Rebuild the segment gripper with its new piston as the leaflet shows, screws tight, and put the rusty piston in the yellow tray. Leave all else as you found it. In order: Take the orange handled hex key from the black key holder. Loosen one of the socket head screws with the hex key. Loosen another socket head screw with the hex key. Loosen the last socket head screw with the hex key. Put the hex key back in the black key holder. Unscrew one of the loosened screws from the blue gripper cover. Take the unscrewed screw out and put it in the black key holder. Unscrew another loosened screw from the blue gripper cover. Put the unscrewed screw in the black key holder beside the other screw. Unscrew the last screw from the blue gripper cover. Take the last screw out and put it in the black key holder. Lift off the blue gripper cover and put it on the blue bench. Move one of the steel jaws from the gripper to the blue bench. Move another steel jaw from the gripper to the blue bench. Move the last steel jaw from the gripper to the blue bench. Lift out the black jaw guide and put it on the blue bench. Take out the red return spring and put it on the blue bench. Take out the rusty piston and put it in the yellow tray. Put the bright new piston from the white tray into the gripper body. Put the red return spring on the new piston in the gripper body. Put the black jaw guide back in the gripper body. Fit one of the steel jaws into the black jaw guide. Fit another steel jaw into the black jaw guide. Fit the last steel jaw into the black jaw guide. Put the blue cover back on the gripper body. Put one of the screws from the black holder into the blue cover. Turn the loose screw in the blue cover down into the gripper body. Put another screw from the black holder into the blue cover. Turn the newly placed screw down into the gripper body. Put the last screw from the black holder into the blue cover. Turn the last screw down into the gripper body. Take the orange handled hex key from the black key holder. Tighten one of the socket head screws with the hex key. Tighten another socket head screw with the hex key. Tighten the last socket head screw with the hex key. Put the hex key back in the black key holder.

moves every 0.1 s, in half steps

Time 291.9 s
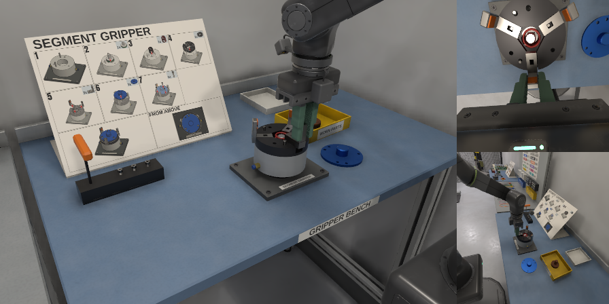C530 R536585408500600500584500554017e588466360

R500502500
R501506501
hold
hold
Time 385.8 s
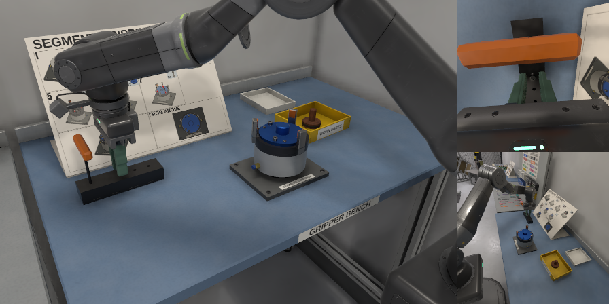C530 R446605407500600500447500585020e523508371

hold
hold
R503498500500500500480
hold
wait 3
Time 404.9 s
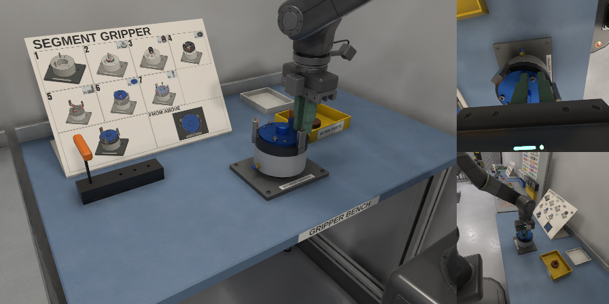C530 R539588421500600500560500420015e583468367

R500498500500394500500
R500498500500394500500
R501500499500394500500
R501500499500394500500
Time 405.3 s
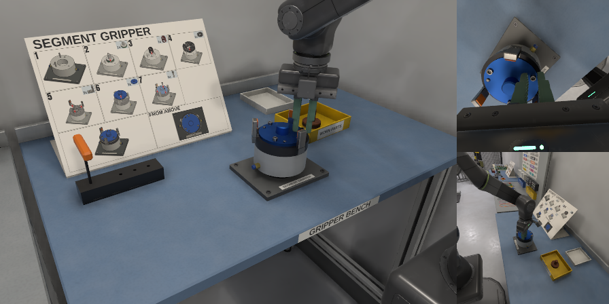C530 R539588421500600500597500476015e583468367

R500500500500394500500
R500498500500396500500
R501498499500396500500
R503498500500394500500
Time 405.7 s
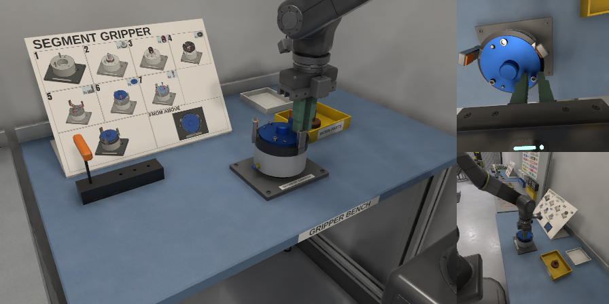C530 R539588421500600500580500560015e583468367

R503500500500394500500
R501500499500394500500
R501500499501394499500
R501498499501394499500
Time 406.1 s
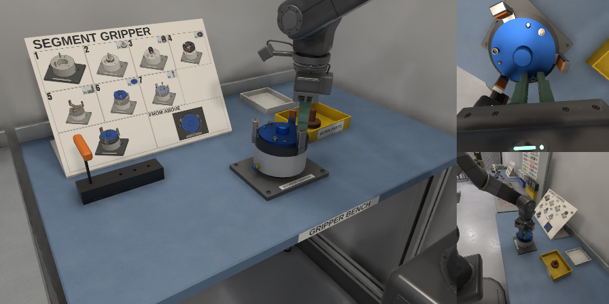C530 R539588421500600500514500599015e583468368

R500498500500394500500
R501498501500394500500
R503500500500394500500
R501498499500394500500
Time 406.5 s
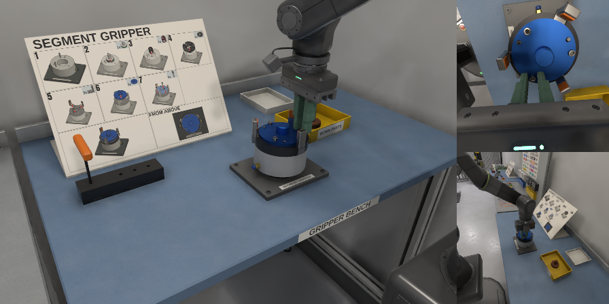C530 R539588421500600500439500579015e583468368

R501498499500394500500
R501498499500394500500
R501500499499394501500
R501500499499394501500
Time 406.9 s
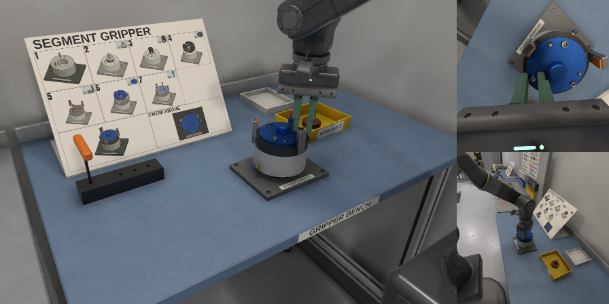C530 R539588421500600500403500522015e583468367

R501502501501394501500
R501502501501394501500
R501500499500402500500
R501500499500438500500
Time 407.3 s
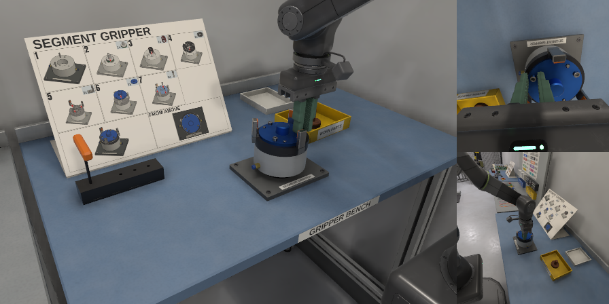C530 R539588421500600500415500447015e583468368

hold
hold
R500498500500500500500
hold
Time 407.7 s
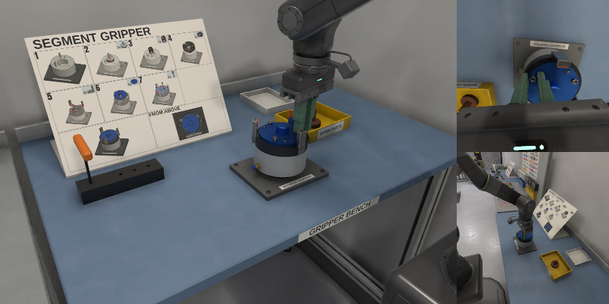C530 R539588421500600500426500432015e583468368

R501498499500500500485
hold
hold
hold
hold
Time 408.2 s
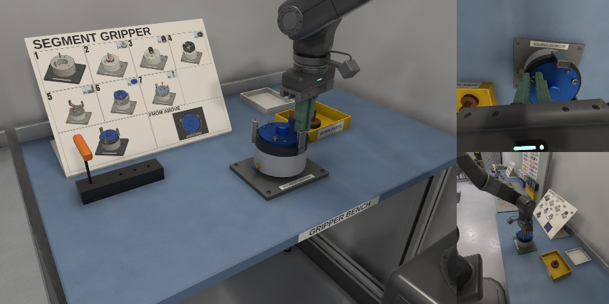C530 R539588421500600500426500432009e583468368

hold
R500500500500508500500
R500500500500544500500
R500502500500582500500
R500502500500602500500
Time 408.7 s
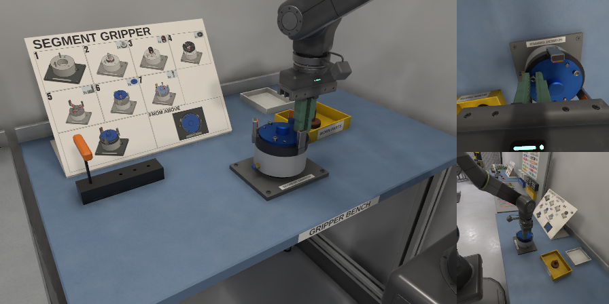C530 R539588421500600500409500459009e583468368

R501502499500606500500
R501502499500606500500
R501502499500606500500
R501502499500606500500
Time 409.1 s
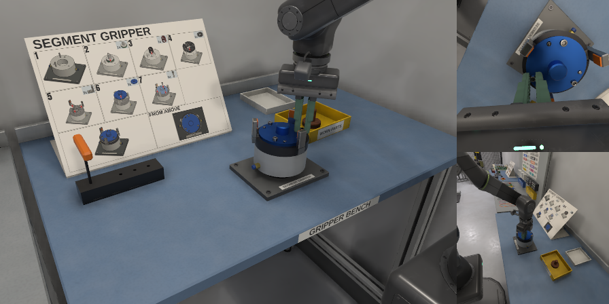C530 R539588421500600500406500535009e583468368

R501502499500606500500
R500502497500606500500
R500502497500606500500
R499502499500606500500
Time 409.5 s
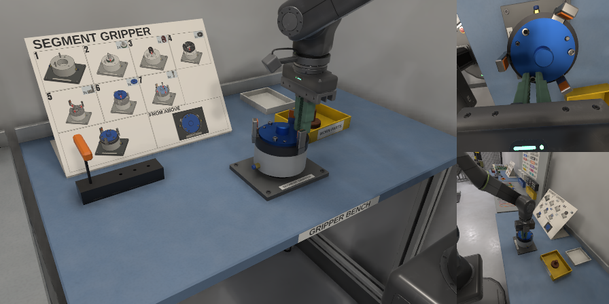C530 R539588421500600501459499591009e583468367

R499502499499606501500
R500502500499606501500
R500502500499606501500
R500500500500606500500
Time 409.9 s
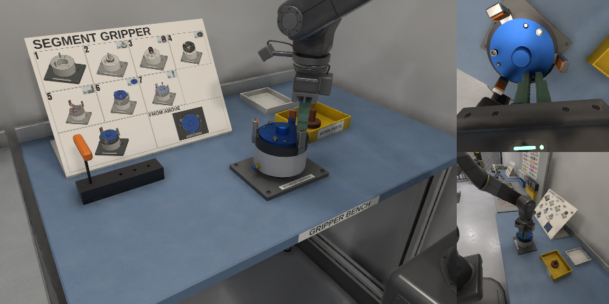C530 R539588421500600500536500593009e583468368

R500500500500606500500
R500500500500606500500
R500500500500606500500
R500502500500606500500
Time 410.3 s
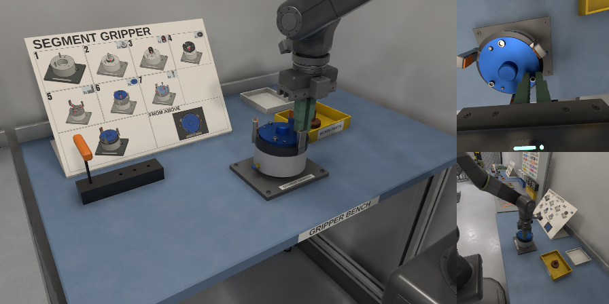C530 R539588421501600500592499540009e583469368

R500502500501606501500
R501502501501606501500
R501502501499606501500
R501502501499606501500
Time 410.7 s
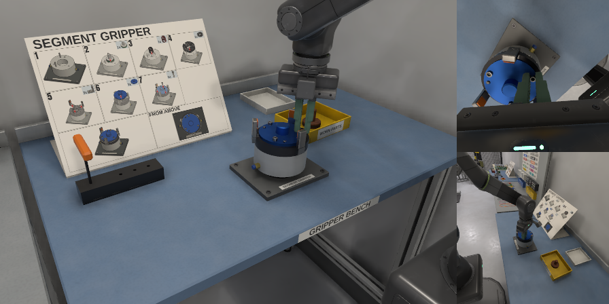C530 R539588421500600500596500473008e583469368

R501500501500606500500
R500500500501606499500
R500500500501606499500
R500500500501606501500
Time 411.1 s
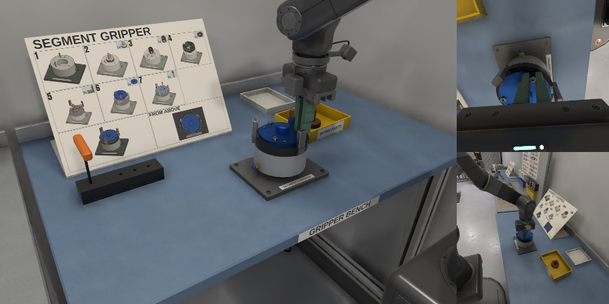C530 R539588421501600499539499408008e583469368

R500500500501606501500
R500500500500606500500
R500500500500598500500
R500500500501562501500
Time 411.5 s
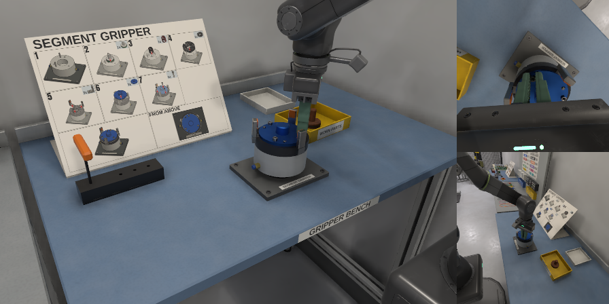C530 R539588421500600499464499407008e583469368

hold
R500500500500504500500
hold
hold
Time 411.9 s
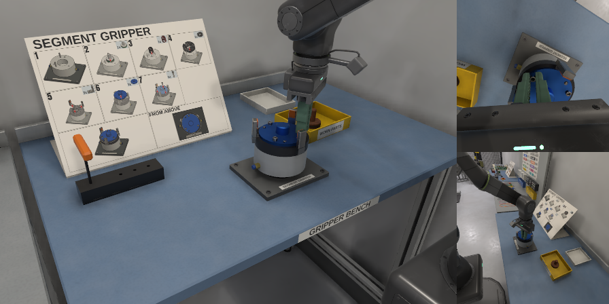C530 R539588421500600500455500411008e583468368

R500500500500498500515
R500500500500498500506
hold
hold
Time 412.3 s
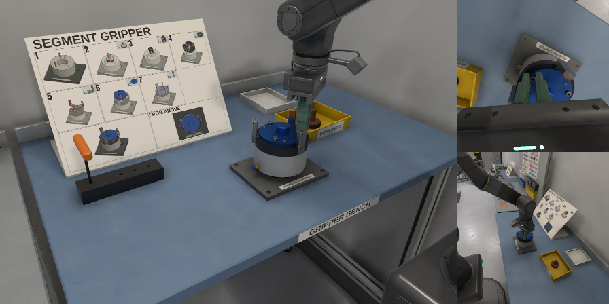C530 R539588421500600499455500410012e583469368

hold
hold
R501498499500494500500
R501498499500458500500
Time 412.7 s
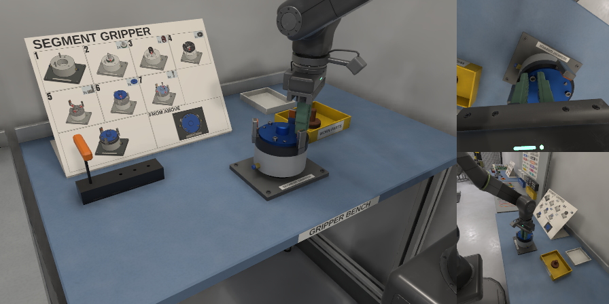C530 R539588421500600499460500408014e583469368

R501496499501418501500
R501496499501398501500
R503498500500394500500
R503500500500394500500
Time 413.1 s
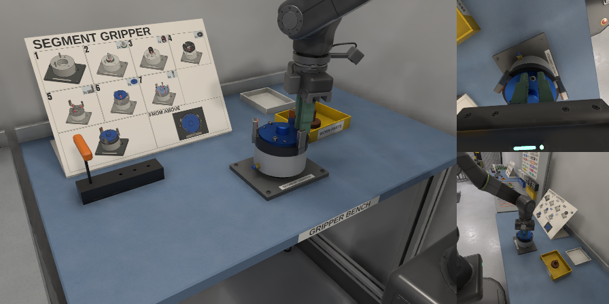C530 R539588421500600500524500403014e583468368

R501498499500394500500
R501498499500394500500
R500498500500394500500
R501500501500394500500
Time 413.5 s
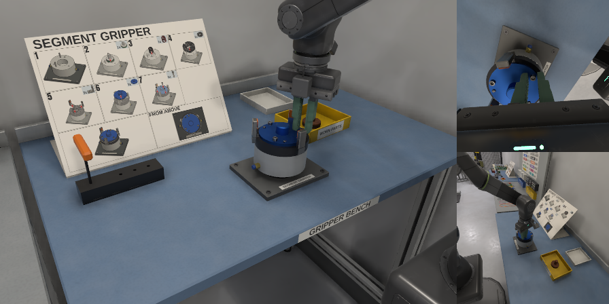C530 R539588421500600500590500457014e583468367

R503500500500394500500
R501500499500394500500
R501498499500394500500
R500500500500394500500
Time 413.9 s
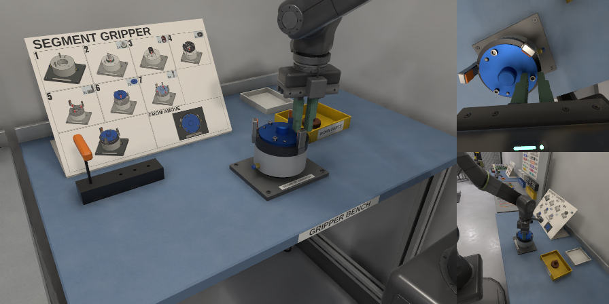C530 R539588421500600500597500525014e583468368

R500500500500394500500
R501500499500394500500
R501498499500394500500
R501498499500394500500
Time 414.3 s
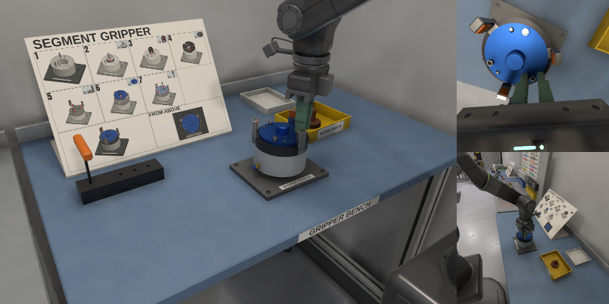C530 R539588421500600500551500586014e583468368

R501500499501394501500
R501500499501394501500
R501498499500394500500
R501498501500394500500
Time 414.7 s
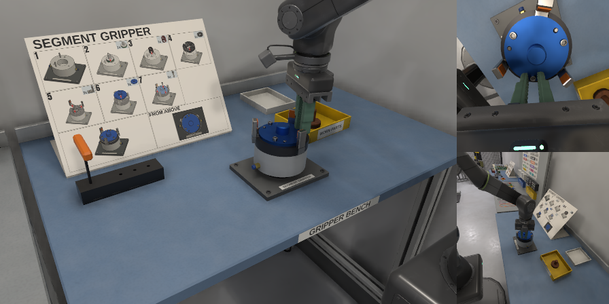C530 R539588421500600500465500594014e583468368

R501498501500394500500
R501498499500394500500
R501498499500394500500
R501500499501394501500
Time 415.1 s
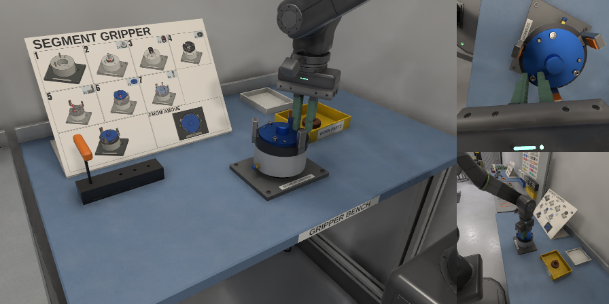C530 R539588421500600499413500550014e583468368

R500500500501394501500
R500502500500394500500
R501502499500396500500
R503502500500396500500
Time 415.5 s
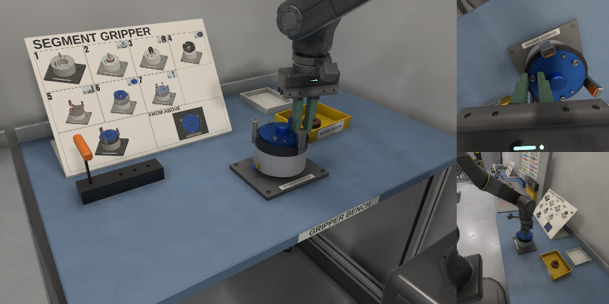C530 R539588421500600500406500465014e583468368

R503500500500402500500
R500500500500438500500
R500500500501476501500
hold
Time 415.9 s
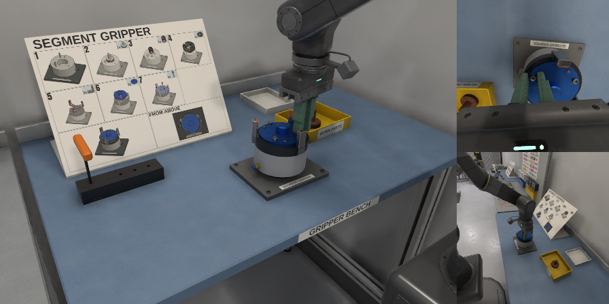C530 R539588422500600500426500432014e583469368

hold
R501498499500502500485
hold
hold
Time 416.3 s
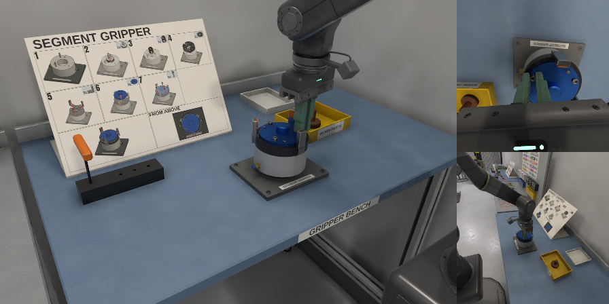C530 R539588421500600500426500433009e583468368

hold
R501500499500506500500
R501500499500544500500
R501500499500584500500
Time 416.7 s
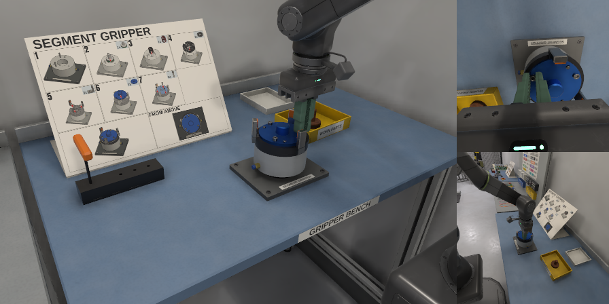C530 R539588421500600500413500451009e583468368

R503500500500602500500
R503500500500604500500
R503500500500606500500
R503500500500606500500
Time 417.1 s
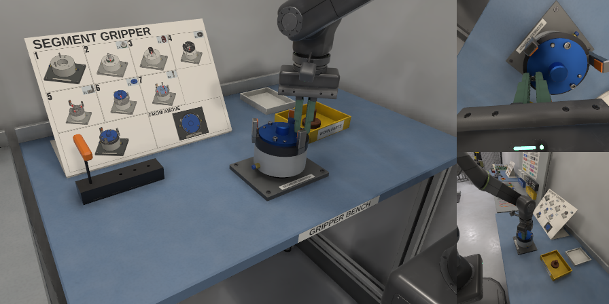C530 R539588421500600500404500526009e583468368

R501500499500606500500
R501498499500606500500
R501500499500606500500
R501500499500606500500
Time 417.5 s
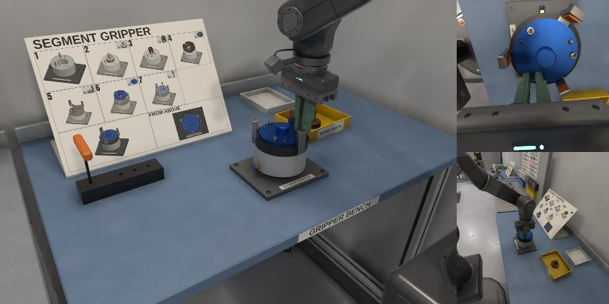C530 R539588421500600500451500587009e583468368

R501500499500606500500
R501500499500606500500
R501500499500606500500
R501500499500606500500
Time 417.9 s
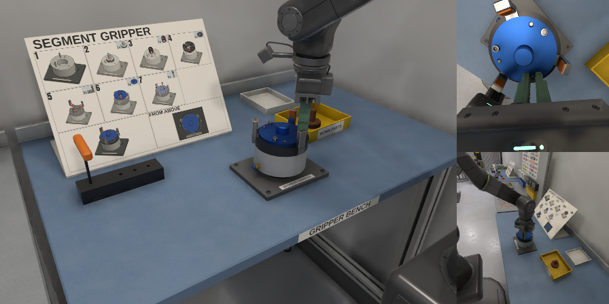C530 R539588421500600500527500596009e583468368

R501498499500606500500
R501498499500606500500
R501498499500606500500
R501498499500606500500
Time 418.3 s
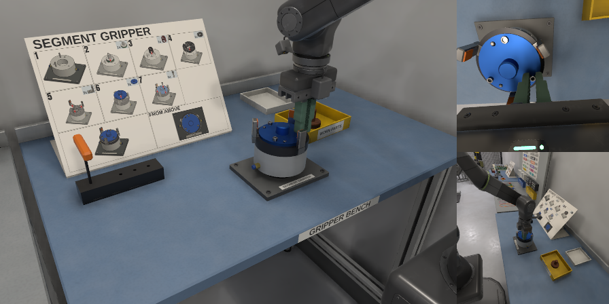C530 R539588421500600500587500549009e583468368

R501498499500606500500
R501498499500604500500
R501498499500604500500
R501498499501606501500
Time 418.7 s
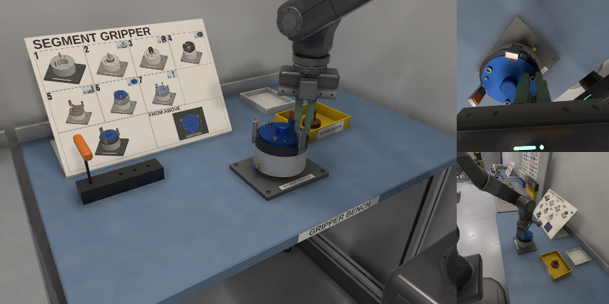C530 R539589421500600500596500473009e583468368

R501498499500606500500
R500498500500606500500
R500498500500606500500
R500498500500606500500
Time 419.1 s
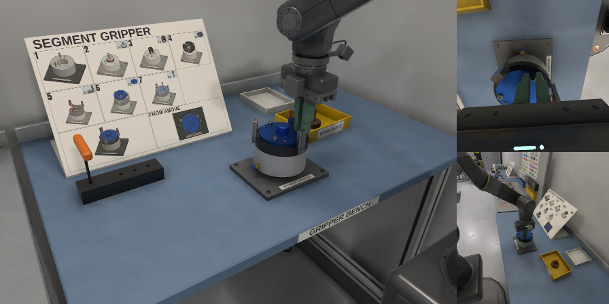C530 R539589421500600500548500413009e583469368

R500498500500606500500
R500498500501606501500
R500498500501606501500
R500498500500598500500
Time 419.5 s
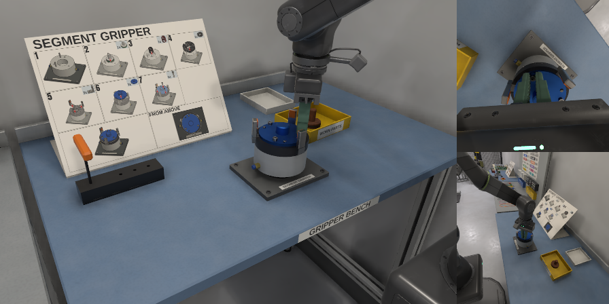C530 R539589421500600500472500404009e583469368

R500498500500562500500
R500498500500524500500
hold
hold
R500498500501498501514
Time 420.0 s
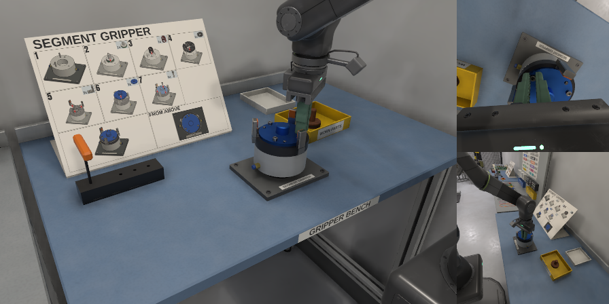C530 R539589421500600500455500411009e583469368

R500498500501498501511
hold
R501498499500500500500
R501496499
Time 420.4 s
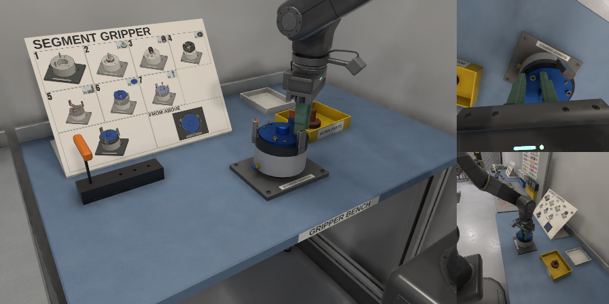C530 R539588422500600500455500411023e583468368

R503482500
R503466500
R503460500
R501466499
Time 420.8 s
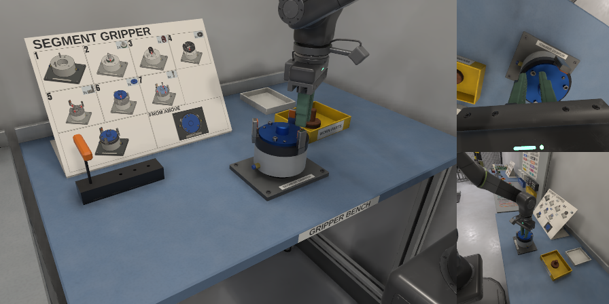C530 R539583422500600500455500411020e586467365

R500482500
R500494500
hold
hold
